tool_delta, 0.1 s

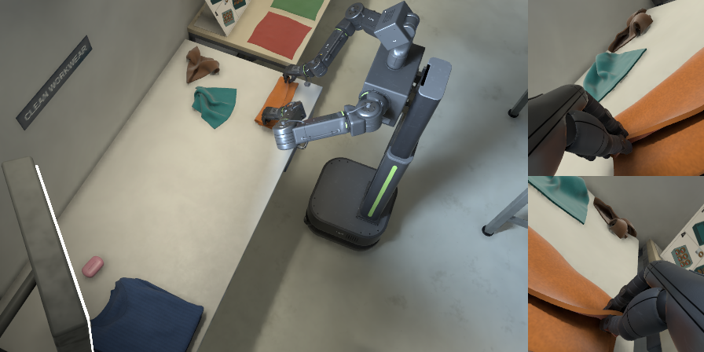R 164 1811 1542, -23 97 10, -89 -24 38, 0, tips 13 30 105, 18 40 105, 4 41 107, -11 38 102, -23 40 91. L 70 1812 1313, -23 97 9, 89 24 -38, 0, tips 13 -32 106, 16 -44 106, 7 -43 108, -11 -38 102, -23 -40 92. Base. Camera 2641, 3 87 49, 100 -3 0

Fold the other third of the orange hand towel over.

R500493499498500500501t503525490i499488495m500492495r500500500l500500500 L500507499502500500500t502472489i500514494m497511494r500500500l500499500 B500500500
